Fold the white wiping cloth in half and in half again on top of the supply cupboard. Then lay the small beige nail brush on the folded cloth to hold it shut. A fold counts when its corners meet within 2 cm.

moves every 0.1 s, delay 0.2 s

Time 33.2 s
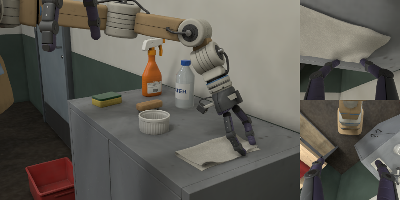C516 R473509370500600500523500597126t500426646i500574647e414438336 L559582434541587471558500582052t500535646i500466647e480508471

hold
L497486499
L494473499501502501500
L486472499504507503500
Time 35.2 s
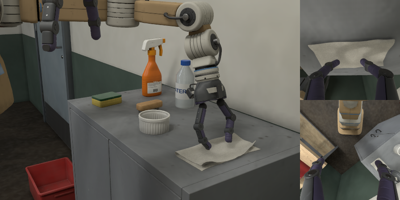C516 R473509370500600500523500597126t500426646i500574647e414438336 L541580433517595474583500555052t500535646i500466647e480502471

L498501499
hold
hold
L499496499
L500492499
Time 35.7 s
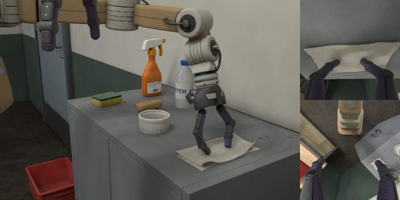C516 R472509370500600500523500597126t500426646i500574647e414438336 L541582433517595474583500555052t500535646i500466646e480503471

L501493499
L501497500
L500502500
L499505499
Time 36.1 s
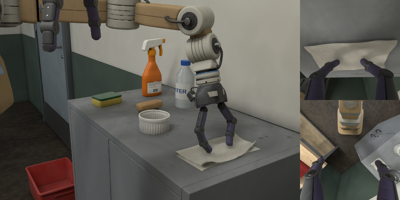C516 R473509370500600500523500597126t500426646i500574647e414438336 L542581432517595474583500555052t500535646i500466647e481502469

L498503499
hold
hold
Lt500495500i500505500
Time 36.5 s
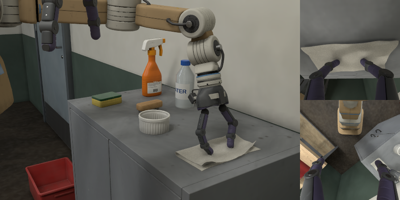C516 R472509370500600500523500597126t500426646i500574647e414438336 L542582433517595474583501555052t500535646i500466646e481503468

hold
Lt500495500
Lt500495500i500505500
Lt500495500i500505500
Lt500495500
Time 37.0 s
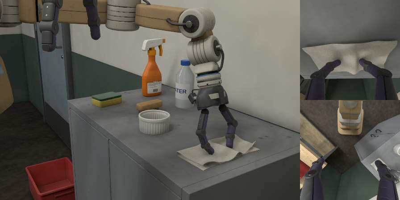C516 R472509370500600500523500597126t500426646i500574647e414438337 L542582433517595474583500555043t500530646i500470646e481503468

Lt500495500i500505500
Lt500495500
Lt500495500i500504500
Lt500495500i500504500
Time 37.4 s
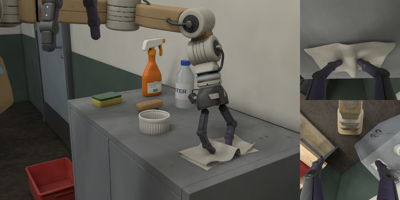C516 R472509370500600500523500597126t500426646i500574647e414438337 L542582433517595474583500555034t500525646i500474646e481503468

Lt500495500i500504500
Lt500494500i500504501
Lt500494500i500504501
Lt500494500i500505500
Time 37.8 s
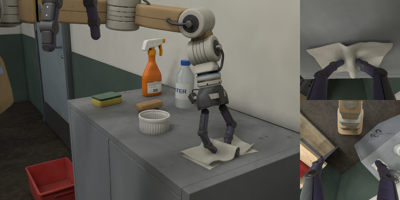C516 R472509370500600500523500597126t500426646i500574647e414438336 L543582433517595474583500555026t500521646i500479646e481503469

Lt500494500i500506500
Lt500494500i500505500
Lt500494500i500505500
Lt500494500i500505500
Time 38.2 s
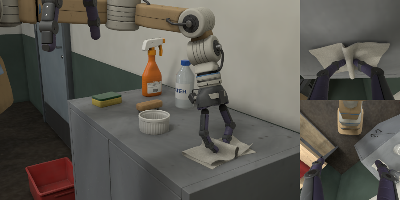C516 R472509370500600500523500597126t500426646i500574647e414438336 L542582433517595474583500555014t500514647i500484647e481503468

Lt500494500i500505500
Lt500494499i500505500
Lt500493499i500506500
Lt500493499i500506499
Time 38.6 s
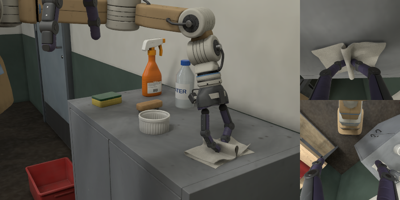C516 R472509370500600500523500597126t500426646i500574647e414438336 L543582433517595474583500555002t500508647i500489647e481503468

Lt500496498i500504498
Lt500492496i500510496
Lt500489494i500515493
Lt500488495i500515494
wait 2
L497490500
L498479501
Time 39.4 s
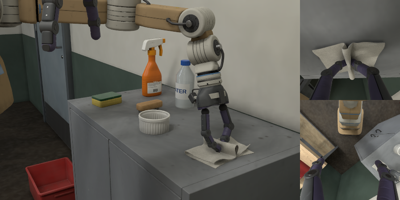C516 R472509370500600500523500597126t500426646i500574647e414438336 L543582433517595474583500555001t500508647i500490647e481503468

L500470502t500490496i500513495
L501469504t500492497i500510497
L503471507500500499500t500493497i500509497
L506473510
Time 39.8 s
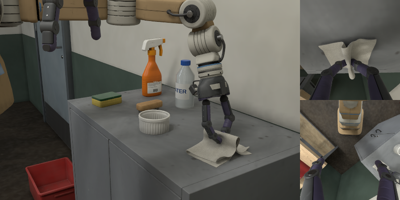C516 R473509370500600500523500597126t500426646i500574647e414438336 L543573434517595474583500555001t500507647i500490647e481497469

L509477513500500499500e502483486
L511480514500499498500e500485485
L510483514e501489483
L507487512e503495483
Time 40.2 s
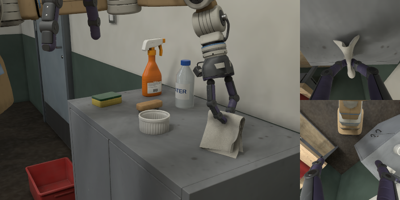C516 R473509370500600500523500597126t500426646i500574647e414438336 L548563439519595474583499555001t500507647i500490648e481490465

L502492506500500498500e500502489
Le501504496
L496499500501500500500e501501497
hold
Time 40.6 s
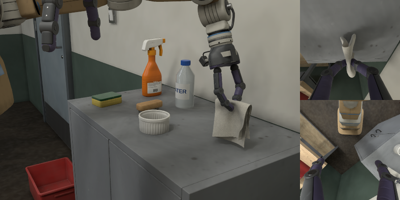C516 R473509370500600500523500597126t500426646i500574647e414438336 L551558443521594473583498556001t500507647i500490648e481488462

hold
hold
hold
hold
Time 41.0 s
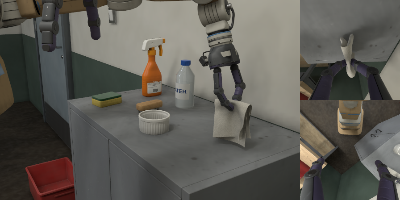C516 R472509370500600500523500597126t500426646i500574647e414438336 L551558443520594474583497556001t500507647i500490648e481488461

hold
hold
hold
hold
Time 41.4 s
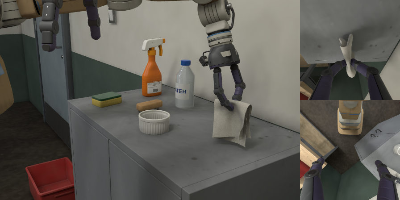C516 R473509370500600500523500597126t500426646i500574647e414438336 L551558443520594474583497556001t500507647i500490648e481488461

hold
hold
hold
hold
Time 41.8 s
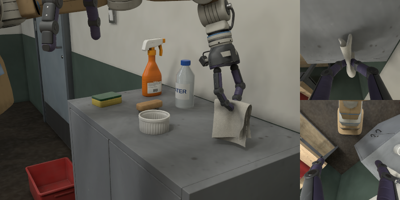C516 R473509370500600500523500597126t500426646i500574647e414438336 L551558443520595474583497556001t500507647i500490648e481488461

L487500495
L478500489500500501500e495498533
L474497488e493498532
L472497487e493499525
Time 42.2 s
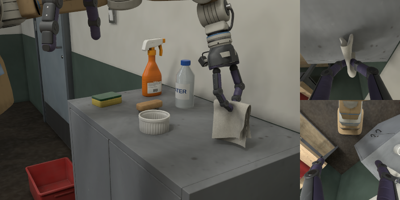C516 R473509370500600500523500597126t500426646i500574647e414438336 L549559442520595474583497556001t500507647i500490648e480488469

L473498486t500492497i500510496
L474499485t500491496i500511495
L474498486500501502500i500512495
L474498487i500511496e496498509
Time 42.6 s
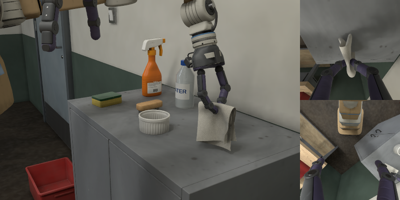C516 R472509370500600500523500597126t500426646i500574647e414438336 L538558436520595475583497556001t500507647i500490648e476488480

L474499487i500512495e496496508
L475500487t500490495i500514494
L483506492499500502500t500491496i500512495
L493513497i500511496
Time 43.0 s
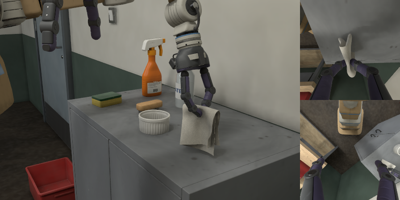C516 R472509370500600500523500597126t500426646i500574647e414438336 L527559431519595475583498555001t500507647i500490647e474487484

L504518504t500492497i500510497
L511518508t500493497i500509497
L514517510
L515516510
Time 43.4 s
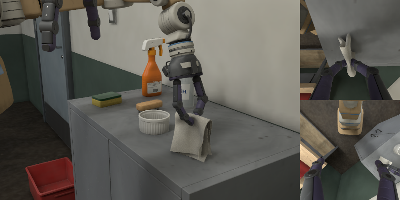C516 R473509370500600500523500597126t500426646i500574647e414438336 L527566431517595474583501556001t500507647i500490648e475491484

L516516511
L516515511
L516515511
L515513510t500492497i500511496
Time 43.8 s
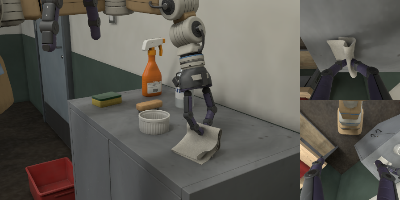C516 R472509370500600500523500597126t500426646i500574647e414438336 L534573436516595474583501555001t500507647i500490648e477495481

L513511508i500510496
L510508507t500493497i500509497
L504503504
hold
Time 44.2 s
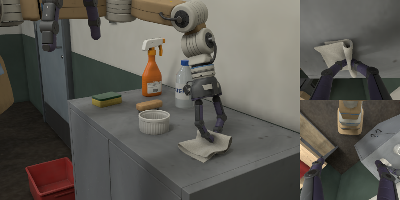C516 R473509370500600500523500597126t500426646i500574647e414438336 L541579440516595474583501555001t500507648i500490648e479498476

hold
hold
L499498499
hold
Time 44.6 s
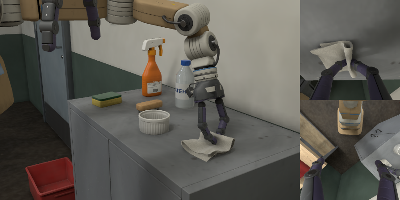C516 R472509370500600500523500597126t500426646i500574647e414438336 L542580441517595474583500555001t500507648i500490648e479498475

Lt500496497i500506497
Lt500509499i500493499
Lt500522499i500479499
Lt500526500i500474500
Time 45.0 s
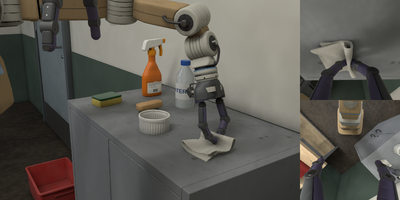C516 R473509370500600500523500597126t500426646i500574647e414438336 L542580441517595474583500555008t500512646i500488647e479498475

Lt500519500
Lt500509499
hold
hold
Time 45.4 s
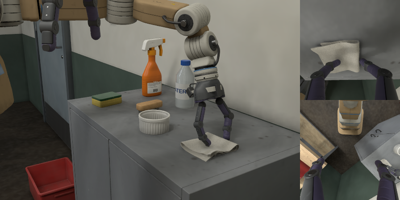C516 R473509370500600500523500597126t500426646i500574647e414438336 L542580441517595474583500555055t500536646i500464647e479498475

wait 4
L497493499
L495483497
L493474496
L492468496
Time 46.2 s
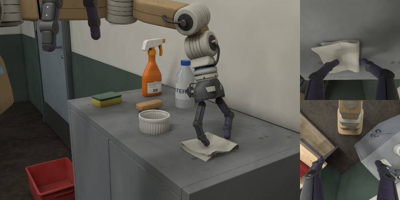C516 R473509370500600500523500597126t500426646i500574647e414438336 L541577440517595474583500555056t500536646i500464647e479496476

L492467496
L493469496
L494477497
L496489498
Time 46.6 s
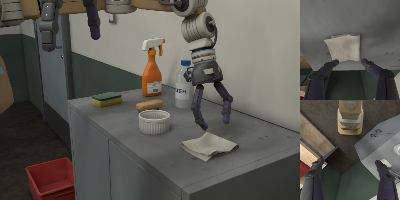C516 R472509370500600500523500597126t500426646i500574647e414438336 L539565439518595474583500556056t500536646i500464647e477489479

L498496499
hold
hold
L498502499502487503500
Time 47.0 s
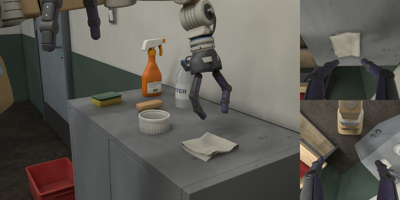C516 R473509370500600500523500597126t500426646i500574647e414438336 L539561439517595474583500556056t500536646i500464647e477488478

L499505499503474505500
L500506498503470505500e505501485
L499506499502469505500e505500483
L499506499502469504500e504498484
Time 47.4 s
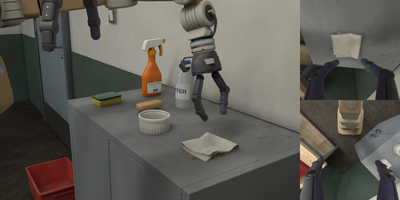C516 R473509370500600500523500597126t500426646i500574647e414438336 L539564439518597482562503578056t500536646i500464647e478488475

L499506499502469503500e504497482
L500505499502469501500e504499482
L500505499503469500500e504501480
L499507500502469500500e504504480
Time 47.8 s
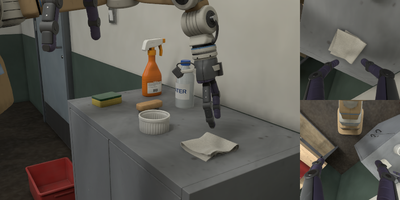C516 R473509370500600500523500597126t500426646i500574647e414438336 L540567439519598492525503597056t500536646i500464647e480487468

L499507499502468499500e503502480
L499507499502469498500
L500508499502469497500
L500514500502471496500
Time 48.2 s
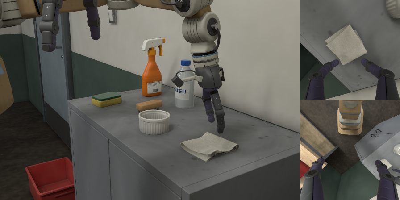C516 R473509370500600500523500597126t500426646i500574647e414438337 L540570439520598505478500598056t500536646i500464647e481488461

L500517500501476496500
L500516501501486498500
L500514501
L502508503
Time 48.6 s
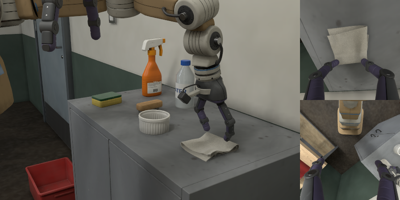C516 R473509370500600500523500597126t500426646i500574647e414438337 L541577440520597515442500582056t500536646i500464647e482495454

L503501504500500499500
L504498505
L505498505
L504499505
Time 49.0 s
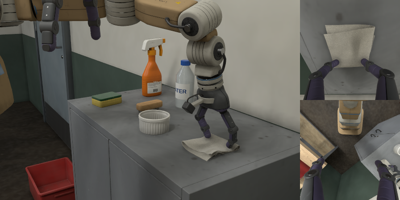C516 R472509370500600500523500597126t500426646i500574647e414438337 L543580441521597515441500581056t500536646i500464647e482497452

L504498504
hold
hold
L497498500
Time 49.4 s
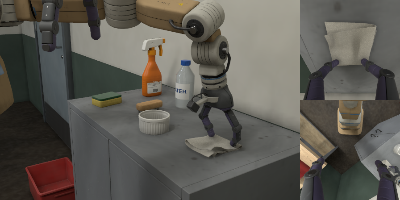C516 R473509370500600500523500597126t500426646i500574647e414438337 L546580443521597515441500581056t500536646i500464647e482498449

hold
hold
L499498501
L501498502
L501499503
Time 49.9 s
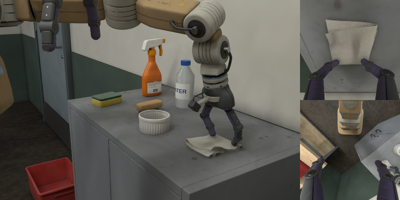C516 R472509370500600500523500597126t500426646i500574647e414438337 L546580444521597515441500581056t500536646i500464647e482499448

L501498503
hold
hold
hold
